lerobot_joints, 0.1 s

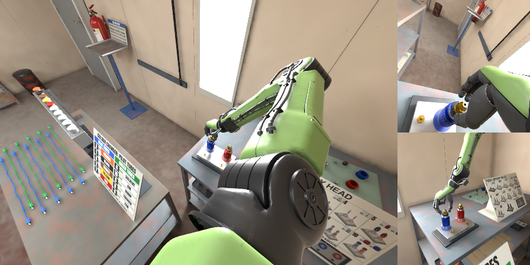R joints -56 94 100 -22 113, 363 -511 987, 0 2 -100, 92 -39 -1, 32, tips 15 23 124, 24 70 125, 6 70 125, -10 40 66. Torso joints 890. Base. Head -52 50. Camera 98 -61 1641, 39 -51 -77, -79 -61 0
{"j1.pos": -56.3, "j2.pos": 93.7, "j3.pos": 100.0, "j4.pos": -22.5, "j5.pos": 113.2, "grip.pos": 33, "thumb_x.pos": 15.1, "thumb_y.pos": 23.2, "thumb_z.pos": 124.3, "index_x.pos": 24.1, "index_y.pos": 70.1, "index_z.pos": 125.2, "middle_x.pos": 6.5, "middle_y.pos": 70.2, "middle_z.pos": 125.2, "ring_x.pos": -10.0, "ring_y.pos": 40.3, "ring_z.pos": 65.7, "t1.pos": 890.1, "forward.pos": 0.0, "left.pos": 0.0, "turn_left.pos": 0.0, "pan.pos": -52.1, "tilt.pos": 50.0}

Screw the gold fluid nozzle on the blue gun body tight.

{"j1.pos": -54.2, "j2.pos": 91.0, "j3.pos": 98.4, "j4.pos": -17.7, "j5.pos": 104.0, "grip.pos": 33, "thumb_x.pos": 14.7, "thumb_y.pos": 22.7, "thumb_z.pos": 124.3, "index_x.pos": 23.7, "index_y.pos": 70.8, "index_z.pos": 125.3, "middle_x.pos": 6.5, "middle_y.pos": 70.2, "middle_z.pos": 125.2, "ring_x.pos": -10.0, "ring_y.pos": 40.3, "ring_z.pos": 64.9, "t1.pos": 890.5, "forward.pos": 0.1, "left.pos": 0.1, "turn_left.pos": 0.0, "pan.pos": -52.1, "tilt.pos": 50.0}
